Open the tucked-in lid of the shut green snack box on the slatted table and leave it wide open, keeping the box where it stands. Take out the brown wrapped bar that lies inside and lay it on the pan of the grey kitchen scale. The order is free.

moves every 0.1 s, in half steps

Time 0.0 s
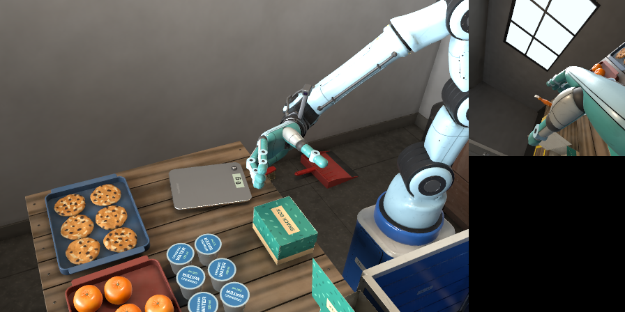C539 R535669448529496404404498471114t518487647i525624648m505625649r485625645l467623622e630607513

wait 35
Ri499500500m500490500r500497500
Ri496500500m500464493r500471500l501488505
Ri494500500m501437468r501436480l505453505
Ri494500499m502441450r503431450l508427480
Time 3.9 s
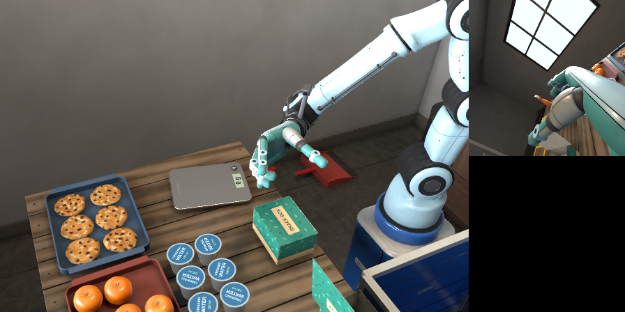C539 R535669448529496404404498471100t518487647i521624648m503586640r485593643l468606629e630607513

Rm504466449r503455436l507439449
Rm502490471r502485455l504470449
Ri500504499m500498489l501496470
Rm500499496r500501496l500501489
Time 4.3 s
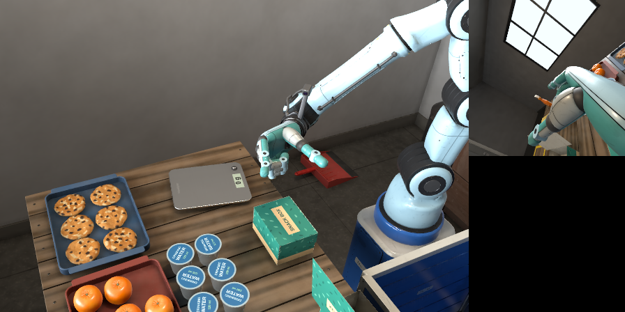C539 R535669448529496404404498471081t518487647i518619649m507552591r488547580l475545577e630607513

Rr500500498l500501496
R501502501501500501500t500505501i500497501l501501496
R508516515508504512500t500508501i500492501
R515532532517508523500t500511501i500489501
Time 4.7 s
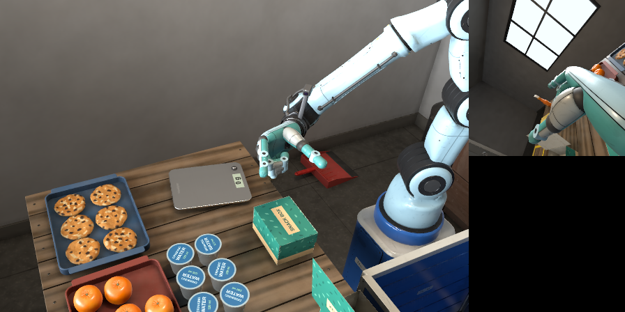C539 R535670449529498404404496471076t518492648i518619649m507552588r488548578l475546571e631607513

R519544541523510531500t500511500i500490500
R519546541526508534500t500511500i500491500
R521548540526508534500t500511500i500490500
R522546541525508535500t500504500i500497500
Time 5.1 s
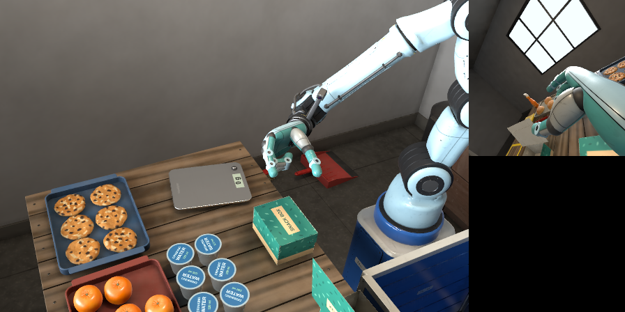C539 R538679456521518404405480476056t518505648i518605650m507552588r488547578l475546571e635607513

R522548541525510535500t500516500i500484500m500500497r500501498l500500498
R521550540526510534500t500501500i499500500m501500500r500501500l500500501
R521548540526510534500i500501500m500500501r500500501l500500501
R522548538525508533500t500497499i500503499l500500501
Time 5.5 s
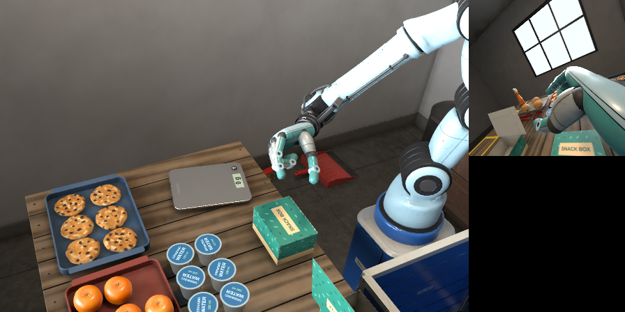C539 R542689464509536407410463477047t518511648i518600650m508552588r488548578l475546571e639608513

R522550538525508533500t499499500i500500499
R521550537525508533500
R521552537526510534500i500501500
R521552537526510534500
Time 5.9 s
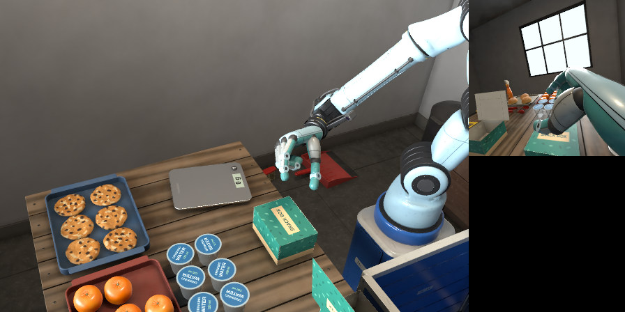C539 R544698471496549413417450476048t517510648i518600649m507552589r488548579l474546571e642610512

R519554536526510534500
R519554536526510534500
R518556534525510533500
R518556534525508533500
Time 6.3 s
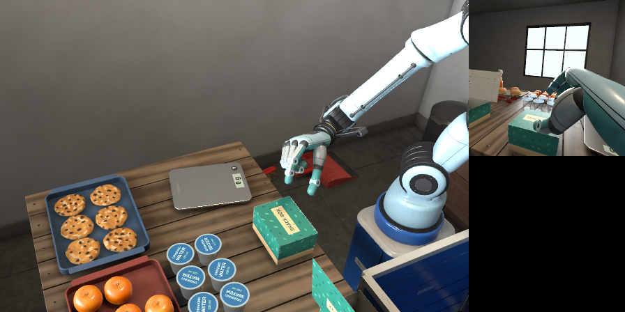C539 R547710479476560424430435471048t517510648i518601649m507552589r488548579l474546571e643612511

R516558533525508533500
R516558530525508533500
R512562529520508526500
R507562528514506515500
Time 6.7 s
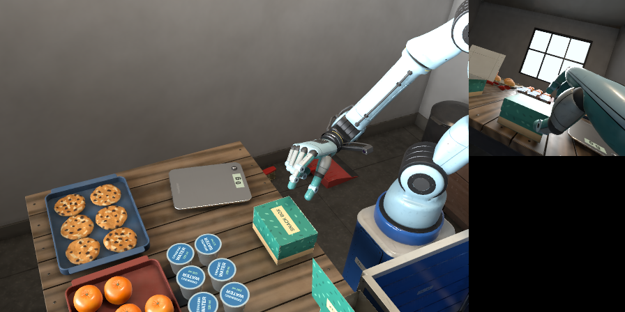C539 R550721486459564434442427465048t517510648i518601649m507552589r488548579l474546571e639616513

R502542518
R500520508503500503500
hold
hold
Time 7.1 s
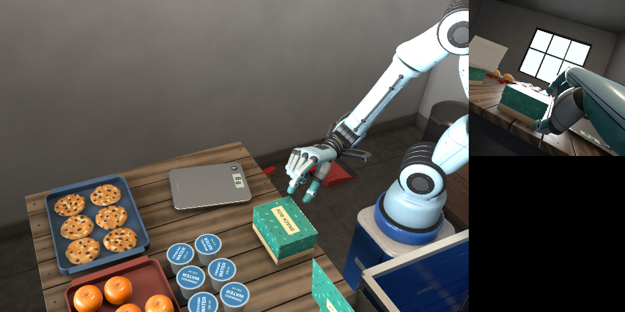C539 R550726488456564437444426464048t517510648i518601649m507552589r488548579l474546571e634618515

hold
hold
hold
hold
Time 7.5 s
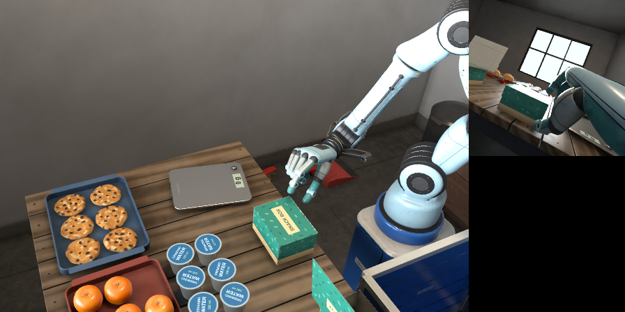C539 R550726488456564437444426463048t517510648i518601649m507552589r488548579l474546571e634618515

hold
hold
hold
hold
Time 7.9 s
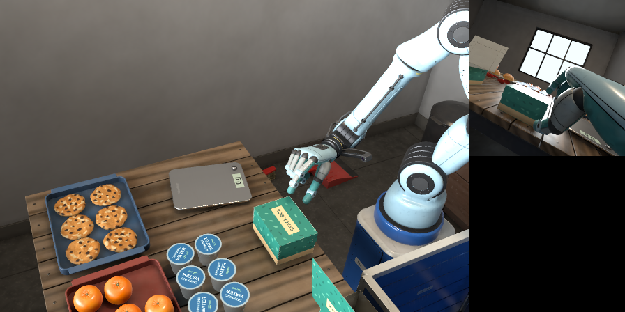C539 R550726488457564437444426463048t517510648i518601649m507552589r488548579l474546571e634618515

hold
hold
hold
hold
hold
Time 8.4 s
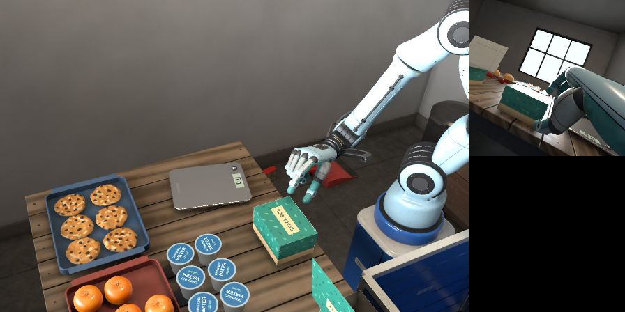C539 R550726488457564437444426463048t517510648i518601649m507552589r488548579l474546571e634618515

hold
hold
hold
hold
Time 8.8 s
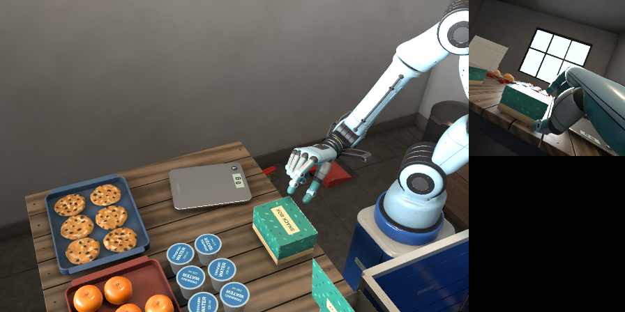C539 R550726488457564437444426463048t517510648i518601649m507552589r488548579l474546571e634618515

hold
hold
hold
hold
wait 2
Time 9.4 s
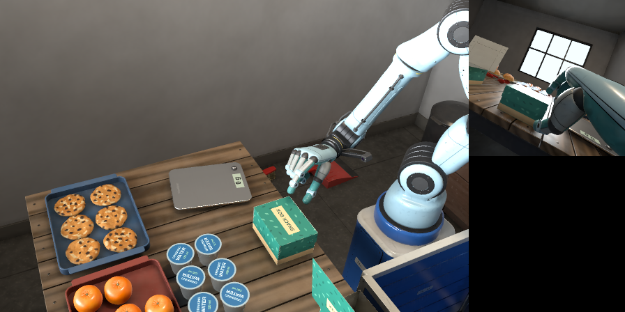C539 R550726488457564437444426463048t517510648i518601649m507552589r488548579l474546571e634618515

hold
hold
hold
hold
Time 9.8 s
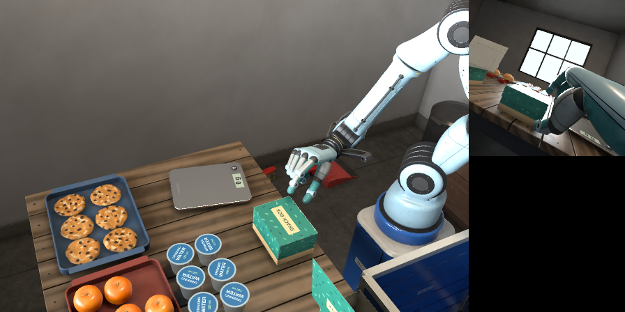C539 R550726488457564437444426463048t517510648i518601649m507552589r488548579l474546571e634618515

hold
hold
hold
hold
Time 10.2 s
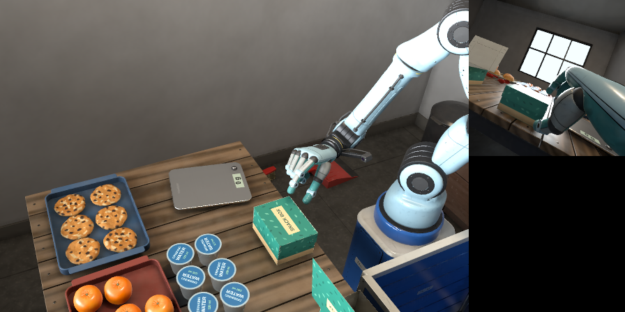C539 R550726488457564437444426463048t517510648i518601649m507552589r488548579l474546571e634618515

hold
hold
hold
hold
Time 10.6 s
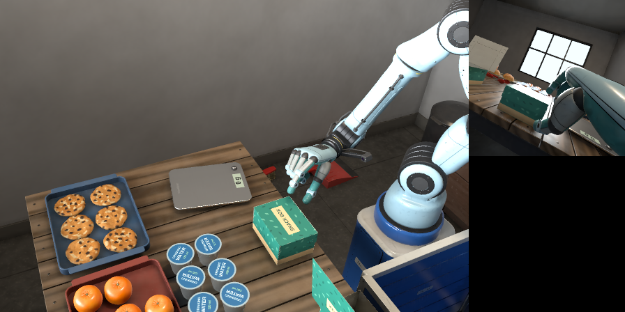C539 R550726488457564437444426463048t517510648i518601649m507552589r488548579l474546571e634618515

hold
hold
hold
hold
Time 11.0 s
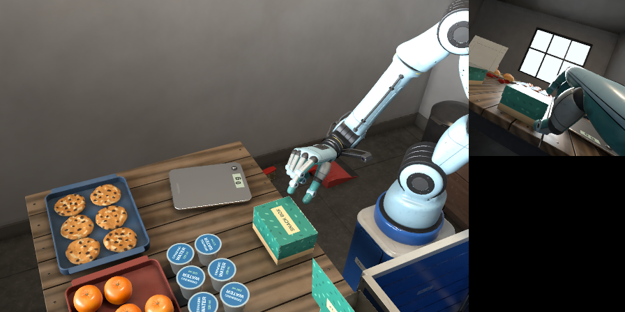C539 R550726488457564437444426463048t517510648i518601649m507552589r488548579l474546571e634618515

hold
hold
hold
hold
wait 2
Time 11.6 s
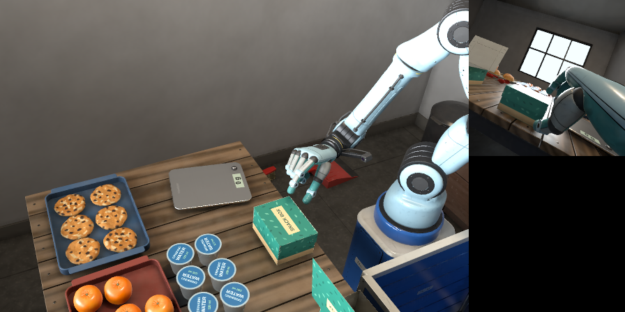C539 R550726488457564437444426463048t517510648i518601649m507552589r488548579l474546571e634618515

hold
hold
hold
hold
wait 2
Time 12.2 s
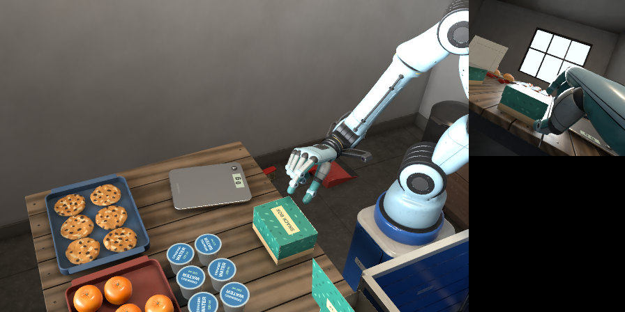C539 R550726488457564437444426463048t517510648i518601649m507552589r488548579l474546571e634618515

hold
hold
hold
hold
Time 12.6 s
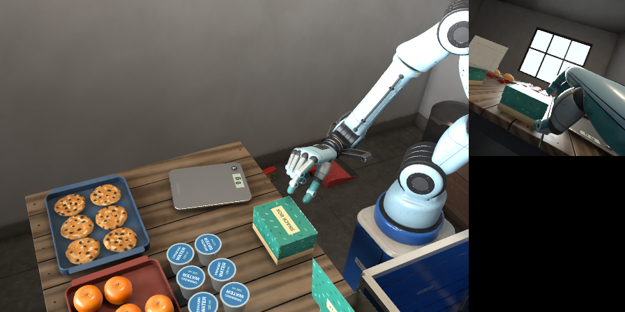C539 R550726488457564437444426463048t517510648i518601649m507552589r488548579l474546571e634618515

hold
hold
hold
hold
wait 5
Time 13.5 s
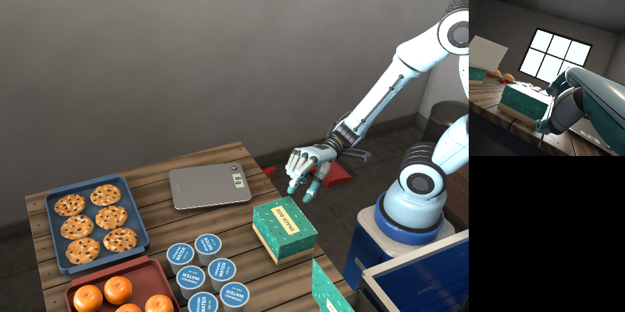C539 R550726488457564437444426463048t517510648i518601649m507552589r488548579l474546571e634618515

hold
hold
hold
hold
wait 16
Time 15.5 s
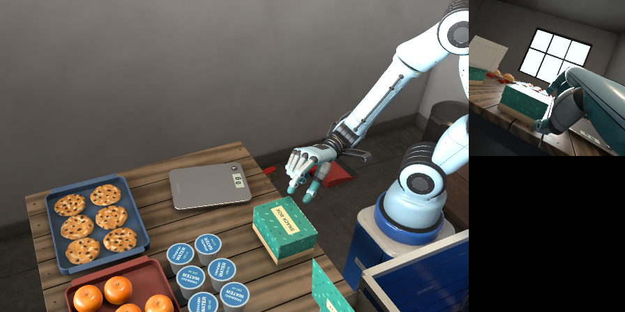C539 R550726488457564437444426463048t517510648i518601649m507552589r488548579l474546571e634618515

hold
hold
hold
hold
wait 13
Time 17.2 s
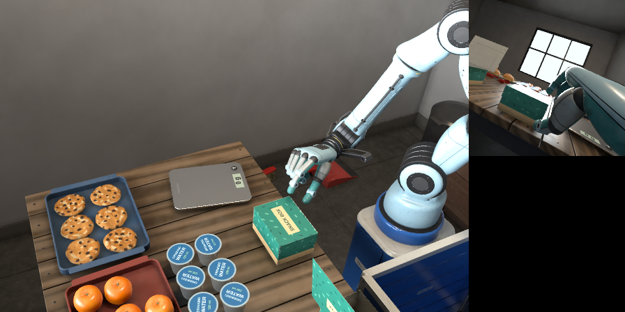C539 R550726488457564437444426463048t517510648i518601649m507552589r488548579l474546571e634618515

hold
R499510477
R497518452e500510494
R495524434
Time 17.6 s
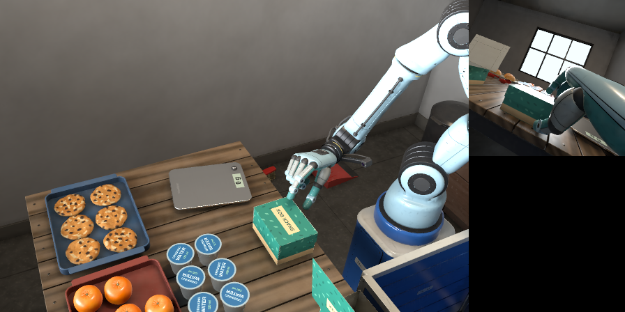C539 R549728484457564437444426463048t517510648i518601649m507552589r488548579l474546571e634618515

R492524431
R491520438
R490516445
R489508455
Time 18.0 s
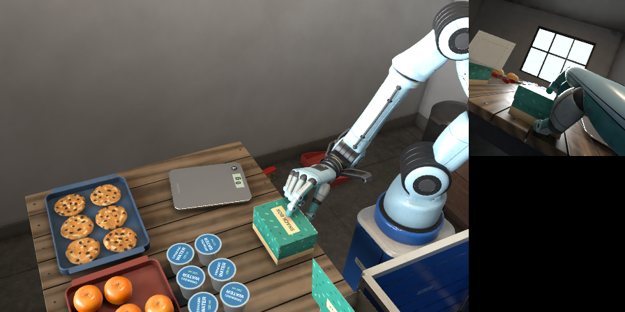C539 R548732473457564437444426463048t517510648i518601649m507552589r488548579l474546571e632620514

R489504464
R493492478
R498480490
R500470500
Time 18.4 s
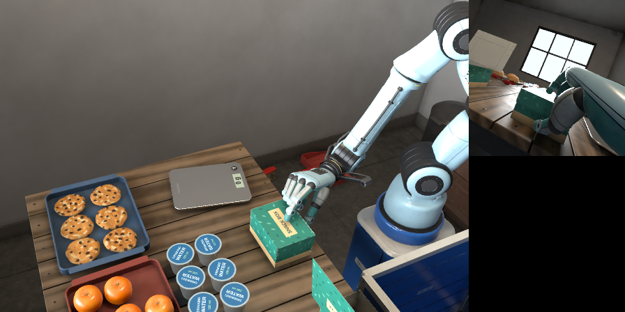C539 R546730468457564437444426463048t517510648i518601649m507552589r488548579l474546571e632620513

R501468501
R503466503
R506462502
R506456502
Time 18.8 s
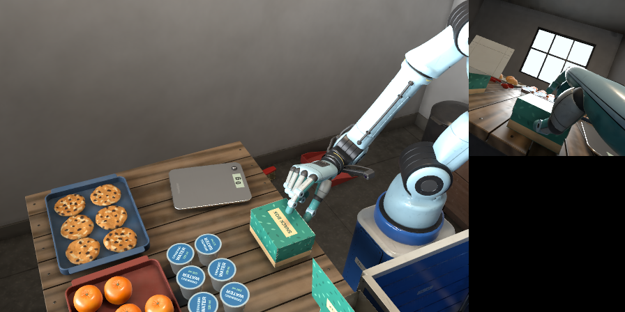C539 R547724468456564437444426463048t517510648i518601649m507552589r488548579l474546571e640618513

R503448500e576494490
R497436497e590502489
R491428495
R481424491
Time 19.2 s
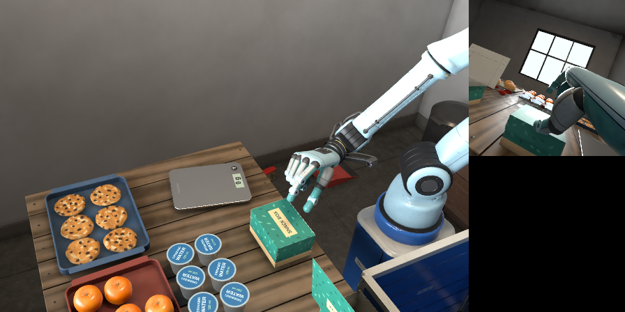C539 R547714468457564437444426463048t517510648i518601649m507552589r488548579l474546571e654617511

R472424489
R462430482
R455436479
R448444475
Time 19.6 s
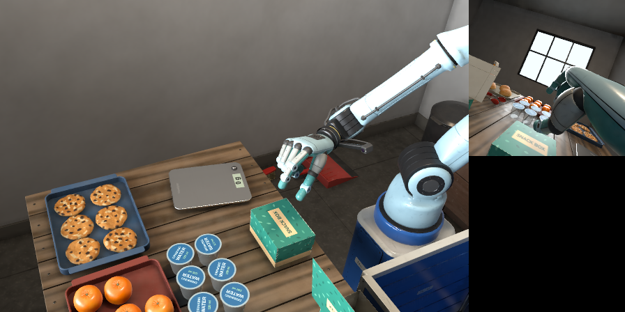C539 R539699464457564437444426463048t517510648i518601649m507552589r488548579l474546571e660615512

R442452472
R436460470
R432470469
R429482469
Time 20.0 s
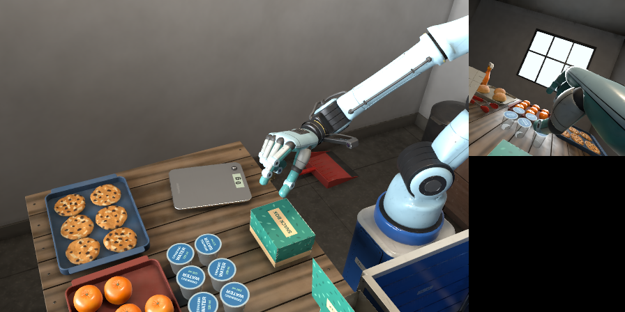C539 R527692459457564437444426463048t517510648i518601649m507552589r488548579l474546571e653613513

R429492466
R434502468
R448508475500502500500
R483506493502512491500
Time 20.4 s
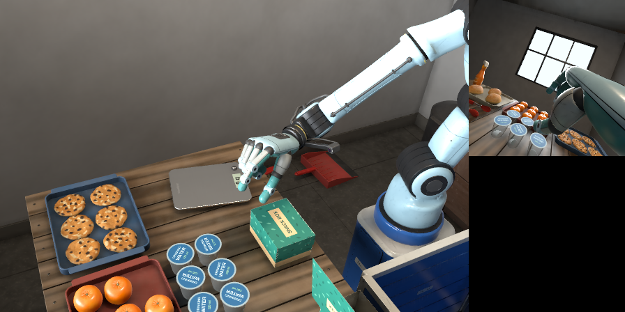C539 R517692454457565437443426463048t517510648i518601649m507552589r488548579l474546571e641612513

R520498507506522484500
R545494519510530477500
R549494520511532472500
R546494520511534472500
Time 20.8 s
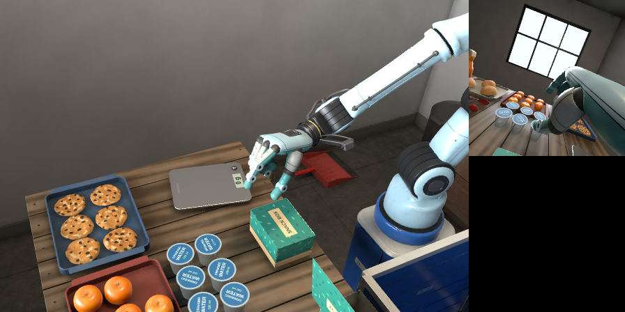C539 R523692457457574448427438471048t517510648i518601649m507552589r488548579l474546571e655612515

R545494519511534472500
R545494519513534474500
R544498517514532472500
R539502516513530474500
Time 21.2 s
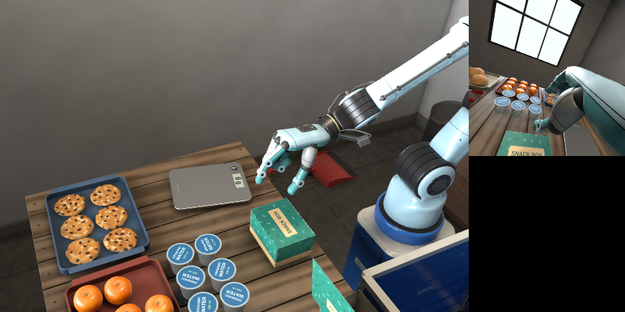C539 R531692461462584463413454485048t517510648i518601649m507552589r488548579l474546571e670614523

R535510512510526477500e545568546
R532516509509524478500e528570541
R525526508510528477500e502550534
R517534507513530474500e477528523
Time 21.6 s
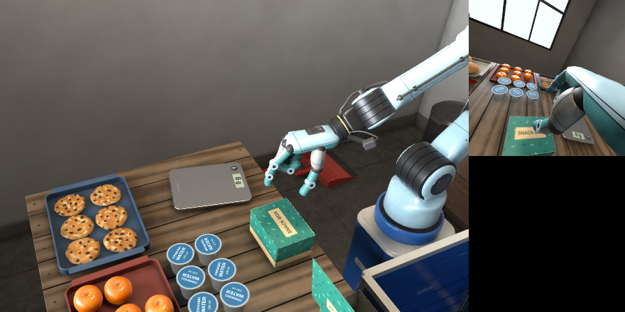C539 R537696463469591473405468498048t517510648i518601649m507552589r488548579l474546571e676625531

R510542504513532474500e455510508
R506546500511534472500
R500548497512534471500
R500548497512532471500
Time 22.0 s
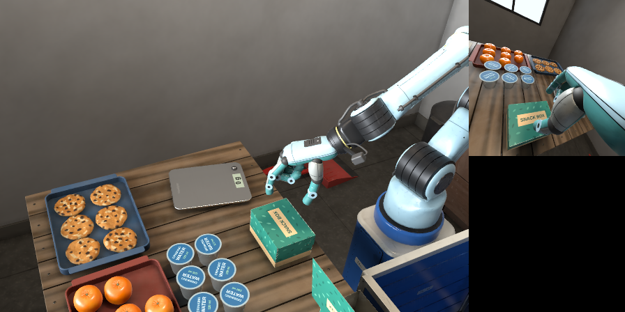C539 R538705464482597485403484517048t517510648i518601649m507552589r488548579l474546571e667626531

R500550497512532471500
R500546497511528475500
R500530497507518483500
R499512499504508493500
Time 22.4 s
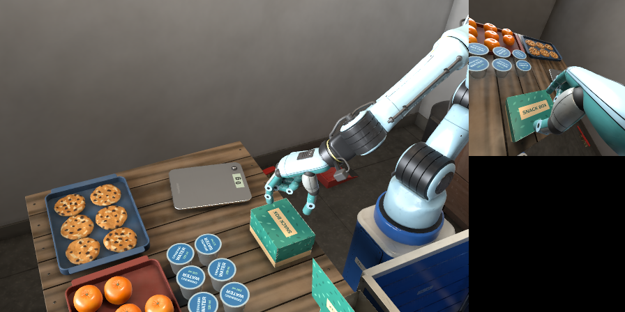C539 R539712464493599493405496531048t517510648i518601649m507552589r488548579l474546571e655622525

R500502500
hold
hold
R515502508505500512500
R529504515511500526500
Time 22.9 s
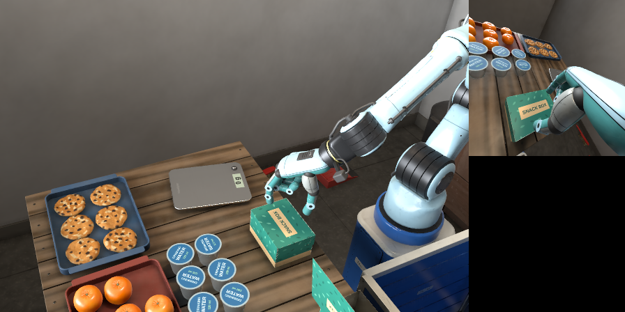C539 R539712464492600494405494532048t517510648i518601649m507552589r488548579l474546571e655623525

R538506520515498535500
R537508519515498537500
R537512519513498536500
R537516519513498536500
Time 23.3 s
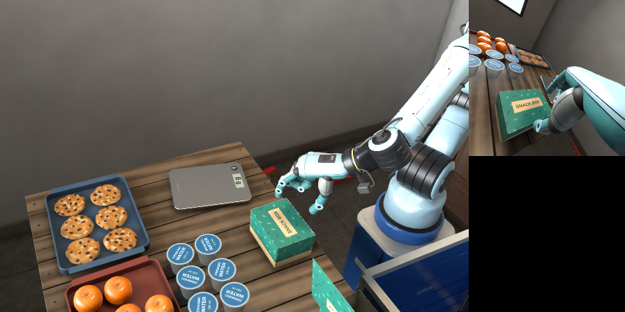C539 R545714468469595503409470530048t517510648i518601649m507552589r488548579l474546571e661630536

R534520519515498537500
R532524518515498537500
R531528517515498537500
R529530515513498536500
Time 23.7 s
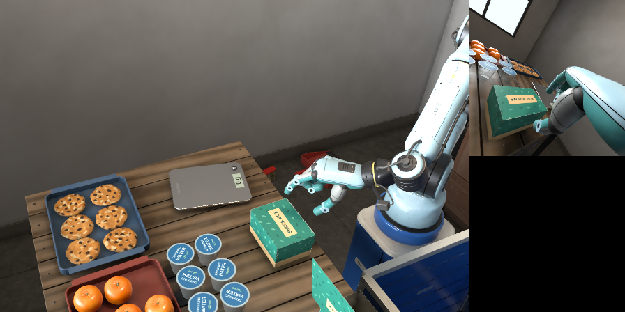C539 R550717472447584511419447525048t517510648i518601649m507552589r488548579l474546571e661638544

R526534513515498535500
R523538513515498535500e464518487
R522540511516498536500e455506463
R519538509515498535500e458506451
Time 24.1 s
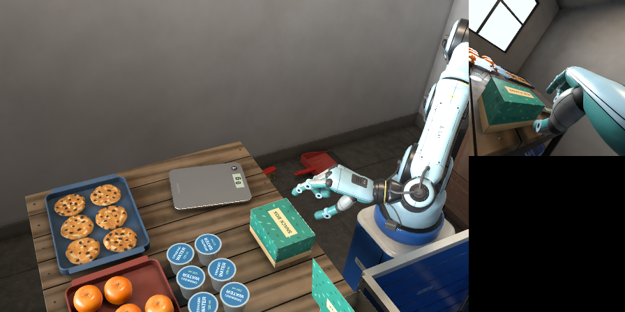C539 R554723475429569517434427518048t517510648i518601649m507552589r488548579l474546571e655642543

R512526505508500524500
R504516504503500511500
hold
hold
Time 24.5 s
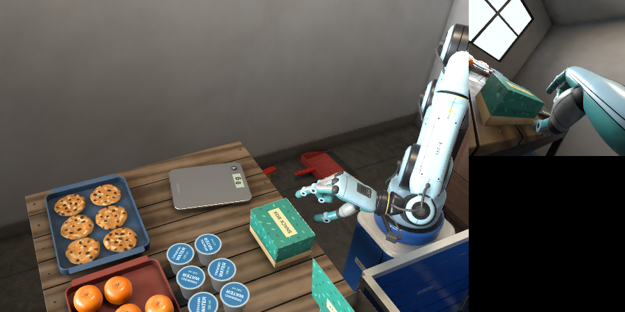C539 R555726476422560519442420515048t517510648i518601649m507552589r488548579l474546571e651643539

hold
R481512491
R465526482
R455532479
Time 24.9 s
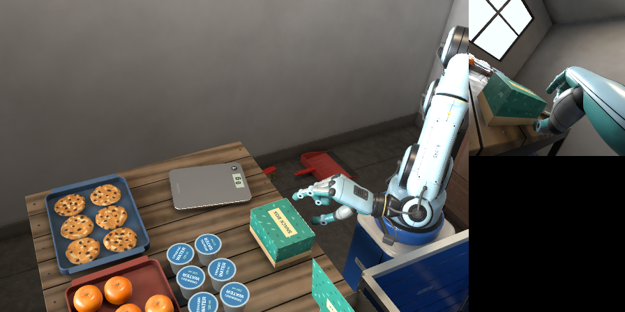C539 R552728474422560519442420515048t517510648i518601649m507552589r488548579l474546571e650643534

R456528480e476496433
R462518482e474486436
R468510485e477486450
R481496491
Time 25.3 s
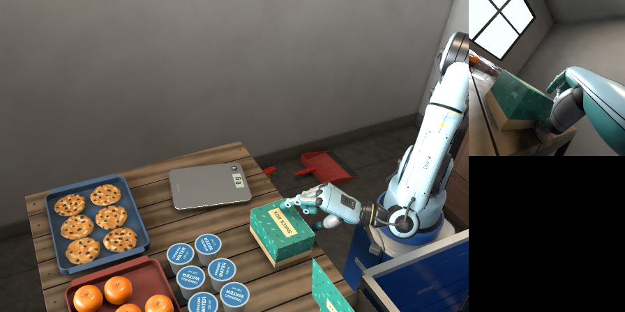C539 R545732471423560519442420515048t517510648i518601649m507552589r488548579l474546571e646642523

R491482495
R499472499t501500500
R501468501
R503466503
